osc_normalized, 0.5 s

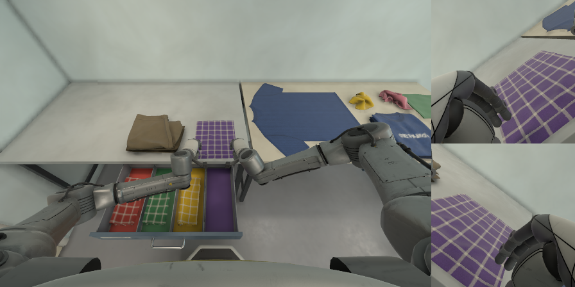R 614 -96 862, 27 7 -96, 96 10 28, 34, tips 14 26 134, 25 76 135, 7 76 136, -11 77 131. L 612 92 863, 28 -6 -96, -96 8 -28, 34, tips 14 -25 135, 25 -76 135, 6 -76 135, -11 -77 131. Base. Head 0 52. Camera 132 0 1552, 62 0 -79, 0 -100 0

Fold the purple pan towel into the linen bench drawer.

[0.025, 0.008, 0.007, 0.000, 0.023, 0.000, 0.31, 0.003, -0.007, 0.000, 0.000, 0.007, -0.001, 0.001, 0.008, 0.004, 0.000, 0.000, 0.000, 0.029, -0.006, 0.007, 0.000, 0.023, 0.000, 0.30, 0.001, 0.007, 0.000, 0.000, 0.000, 0.000, 0.000, 0.000, 0.000, 0.000, -0.008, -0.001, 0.000, 0.000, 0.000, 0.000, 0.000]
